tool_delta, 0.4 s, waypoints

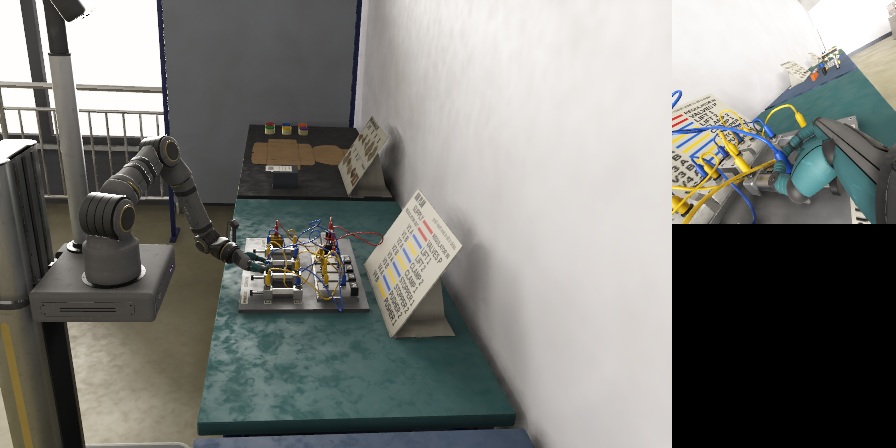R -150 766 1480, 96 24 15, 15 3 -99, 0, tips 15 30 90, 15 47 92, 6 38 53. Base. Camera 832, 2 39 92, 100 -6 0

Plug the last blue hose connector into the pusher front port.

R501499498500500500503t500497500i500502500m500500500 B500500500
